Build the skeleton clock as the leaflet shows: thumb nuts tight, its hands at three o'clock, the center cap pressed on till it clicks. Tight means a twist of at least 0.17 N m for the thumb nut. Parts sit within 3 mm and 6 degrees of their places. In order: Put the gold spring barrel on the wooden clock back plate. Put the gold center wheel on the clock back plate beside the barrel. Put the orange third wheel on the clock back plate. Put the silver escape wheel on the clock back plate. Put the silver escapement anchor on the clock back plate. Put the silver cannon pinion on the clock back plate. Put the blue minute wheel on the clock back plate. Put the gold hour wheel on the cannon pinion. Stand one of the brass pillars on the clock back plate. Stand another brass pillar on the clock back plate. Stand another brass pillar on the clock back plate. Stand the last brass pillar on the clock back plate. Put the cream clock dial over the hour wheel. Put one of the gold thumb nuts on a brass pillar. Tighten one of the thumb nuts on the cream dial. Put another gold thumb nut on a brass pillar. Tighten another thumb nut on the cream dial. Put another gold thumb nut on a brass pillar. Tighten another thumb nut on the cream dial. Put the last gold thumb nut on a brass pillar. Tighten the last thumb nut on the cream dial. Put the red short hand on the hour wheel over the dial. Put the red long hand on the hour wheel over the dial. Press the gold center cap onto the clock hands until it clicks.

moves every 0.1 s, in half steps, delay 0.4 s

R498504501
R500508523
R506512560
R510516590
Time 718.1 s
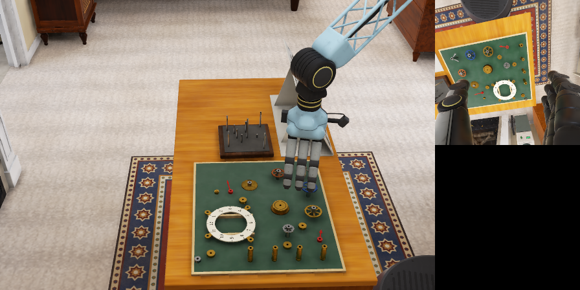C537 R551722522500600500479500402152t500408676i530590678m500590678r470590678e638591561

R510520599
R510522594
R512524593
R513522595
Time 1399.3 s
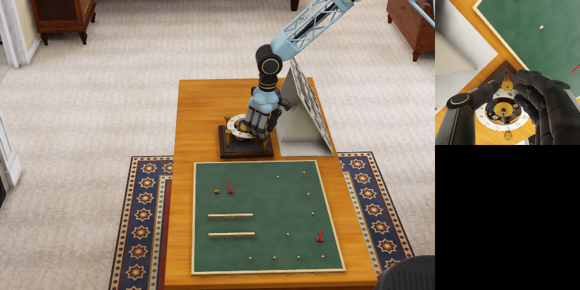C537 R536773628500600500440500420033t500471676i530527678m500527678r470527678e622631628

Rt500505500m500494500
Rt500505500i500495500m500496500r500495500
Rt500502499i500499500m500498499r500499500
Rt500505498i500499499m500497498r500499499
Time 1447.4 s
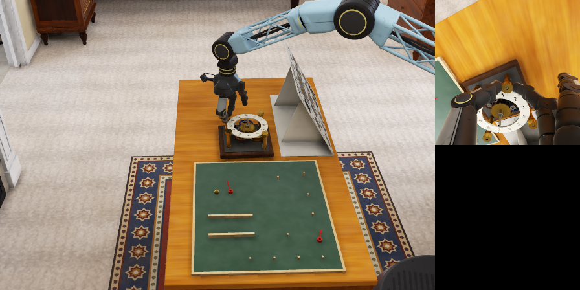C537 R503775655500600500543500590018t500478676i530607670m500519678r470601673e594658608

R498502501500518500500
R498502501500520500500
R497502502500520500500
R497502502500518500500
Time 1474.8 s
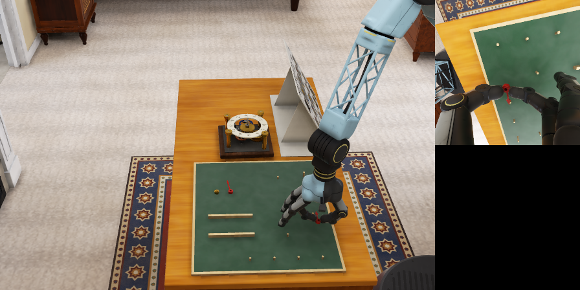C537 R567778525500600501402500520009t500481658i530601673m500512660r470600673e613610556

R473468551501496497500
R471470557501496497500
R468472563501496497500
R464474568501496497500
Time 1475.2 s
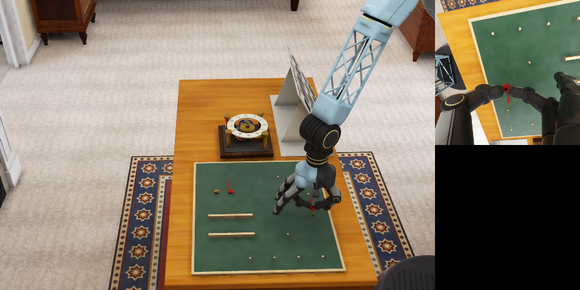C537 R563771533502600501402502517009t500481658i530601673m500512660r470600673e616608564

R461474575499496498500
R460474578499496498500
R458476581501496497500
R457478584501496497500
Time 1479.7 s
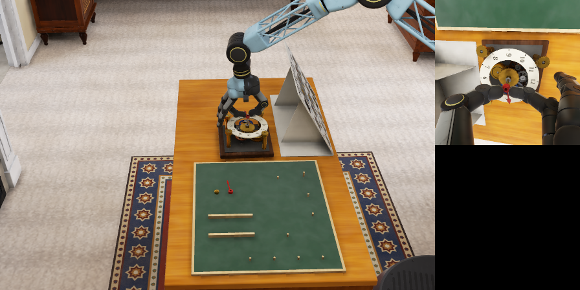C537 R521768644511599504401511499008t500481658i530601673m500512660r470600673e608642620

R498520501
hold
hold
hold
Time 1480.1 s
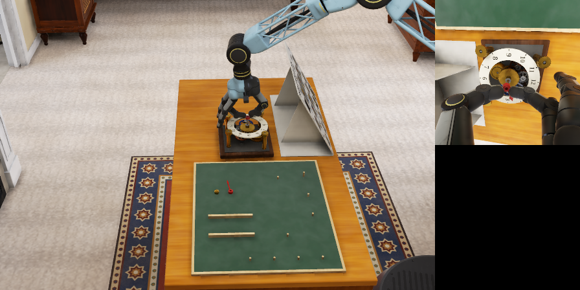C537 R521769644511599504401511499008t500481657i530601673m500512660r470600673e607643621

hold
R496510500
R494504501
hold
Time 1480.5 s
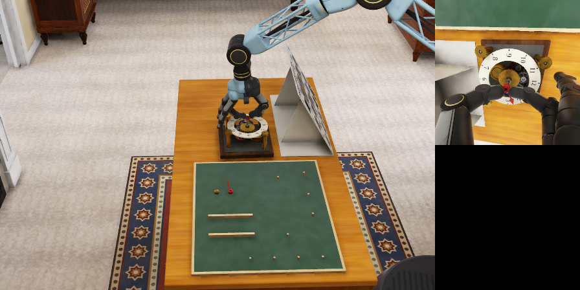C537 R521770644511599504401511499008t500481656i530601673m500513660r470600673e607643621

R495504503
R497506502
hold
hold
R497508502
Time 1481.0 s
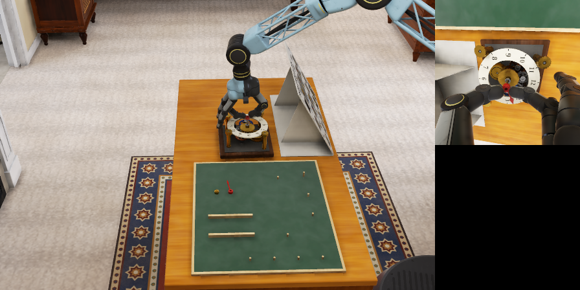C537 R521770644511599504401511499008t500481657i530601673m500512660r470600673e607643620

R497510502
R497512502
R497514502
hold
hold
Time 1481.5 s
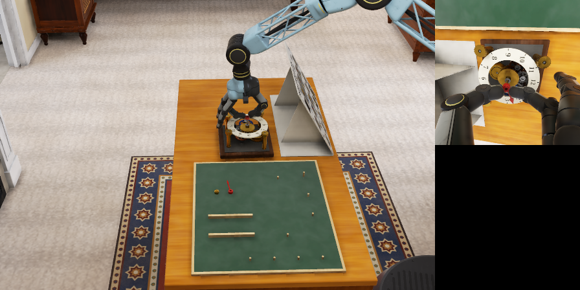C537 R521770644511599504401511499008t500481657i530601673m500513660r470600673e607644621

R498510501
R498506501
Rm500495498
hold
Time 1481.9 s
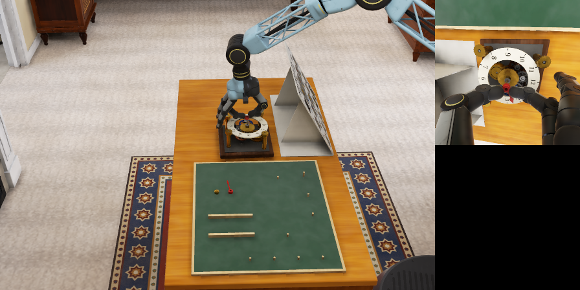C537 R521770645511599504401511499008t500481656i530601673m500513660r470600673e607644621

R498508501
R499510503
hold
hold
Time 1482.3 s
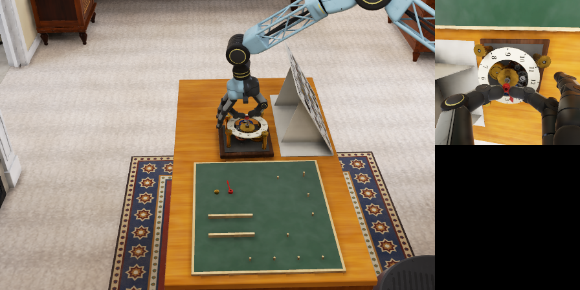C537 R521770645511599504401511499008t500481657i530601673m500512660r470600673e607644621

R498504501
R498500501
R500500500503498510500e528460504
R500500500507500519500
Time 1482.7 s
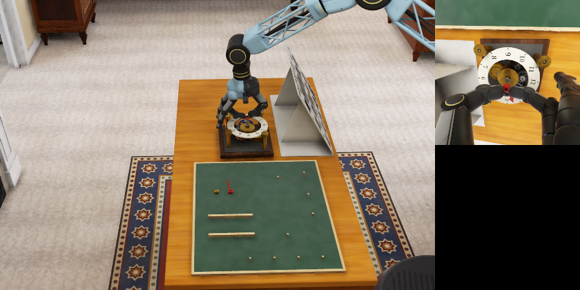C537 R521770645511599504401511499008t500481657i530601673m500513660r470600673e607644621

R501500497505500516500
hold
hold
hold
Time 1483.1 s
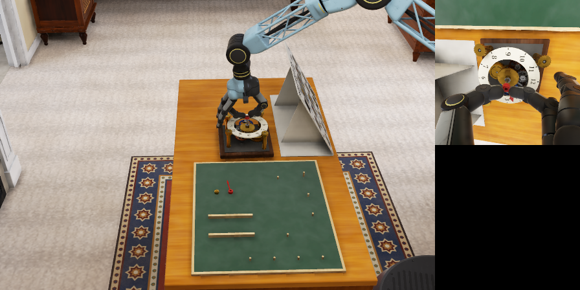C537 R521770645508600505400508499008t500481657i530601673m500512660r470600673e610640621

hold
R497502502
R496502505
R498504504
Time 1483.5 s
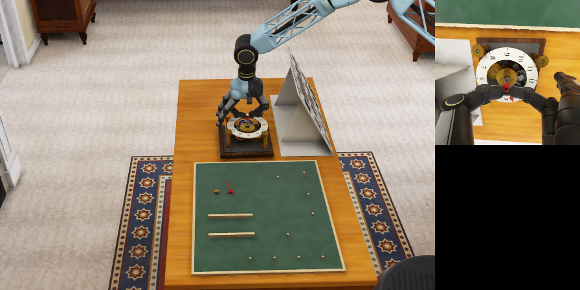C537 R521769644503600507400503499008t500481657i530601673m500512660r470600673e611638621

R497508502
R498510501
R497510502
hold
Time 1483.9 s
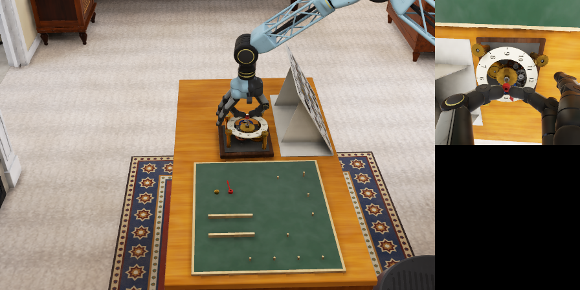C537 R521769645503600507400503499008t500481657i530601673m500512660r470600673e611638621

hold
hold
R497506499
R497504499
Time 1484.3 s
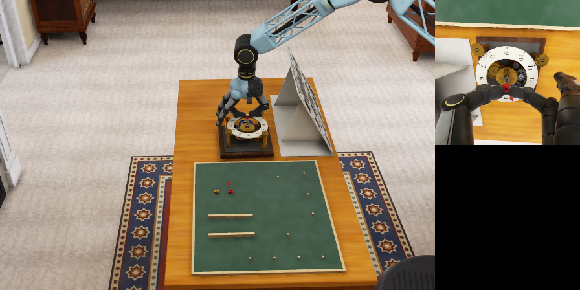C537 R521770645503600507400503499008t500481657i530601673m500512660r470600673e611639621

hold
R496506498
R497508499
R497510499
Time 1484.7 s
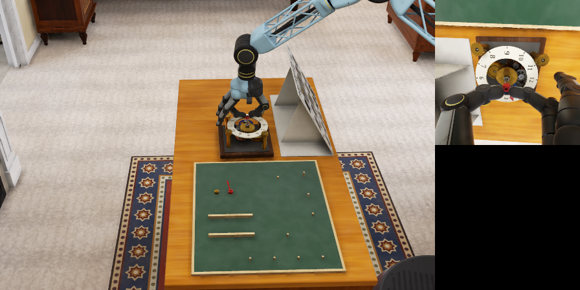C537 R521770645503600507400503499008t500481657i530601673m500512660r470600673e611638621

R497512499
R497512499
R498512501
hold
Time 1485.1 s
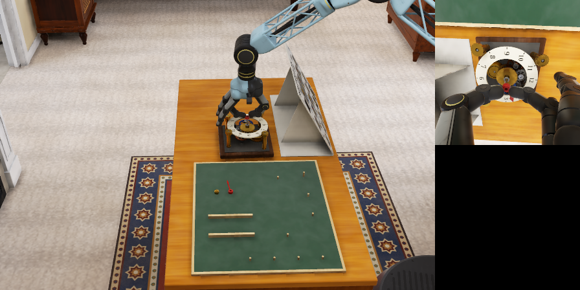C537 R521770645503600507400503499008t500481657i530601673m500512660r470600673e611638621

Rt500503499m500494497
hold
hold
R499506498506500510500
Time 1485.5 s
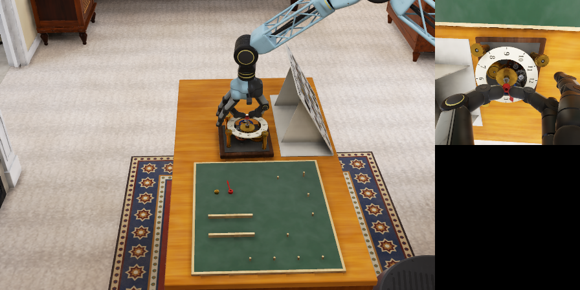C537 R521770645503600507400503499008t500481657i530601673m500513660r470600673e611639621

R501502497511500522500
R501502497509500518500
hold
R497508502
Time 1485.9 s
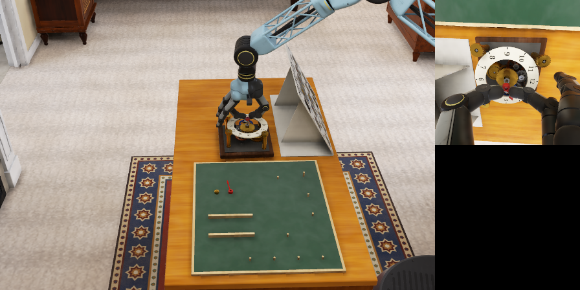C537 R521771645502600507400503499007t500481658i530601673m500512660r470600673e611638621

R498506501
hold
hold
hold
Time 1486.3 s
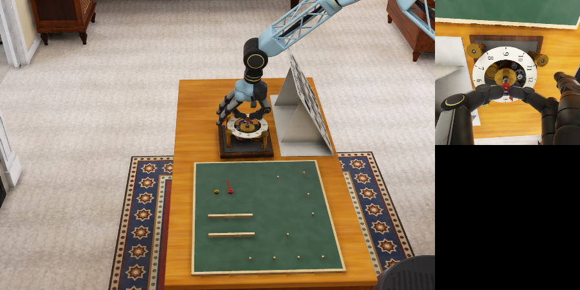C537 R521771645493599511400493499007t500481658i530601673m500512660r470600673e613633619

R497506499497500499500
R497510499493498497500
R496514500491498496500
R496514500491498496500
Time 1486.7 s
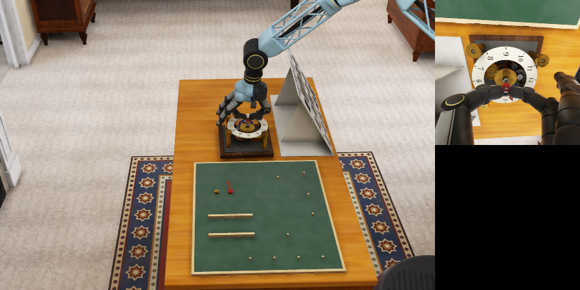C537 R521771645493599511400493499007t500481658i530601673m500512660r470600673e613633619

R497514502492498498500
R496514500492498498500
R497514502491498496500
R498514501491498496500
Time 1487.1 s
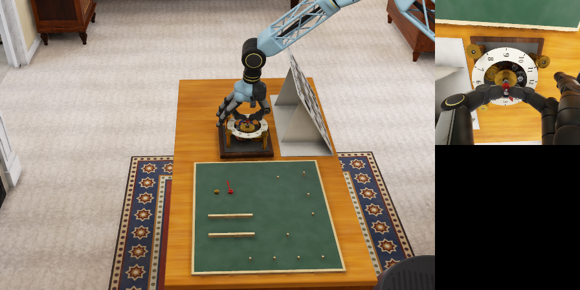C537 R521773644495600506400495498007t500481658i530601673m500512660r470600673e613636623

R498514501
R497510499
R497508499
hold
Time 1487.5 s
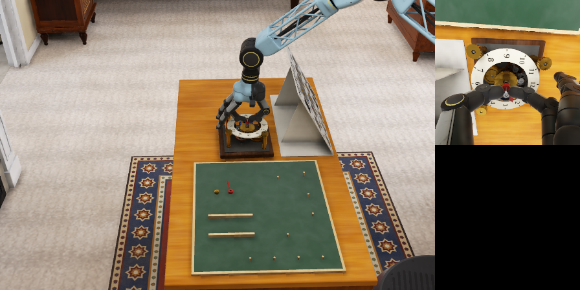C537 R521775644497600500400497497007t500481658i530601673m500512660r470600673e613640626

hold
hold
hold
hold
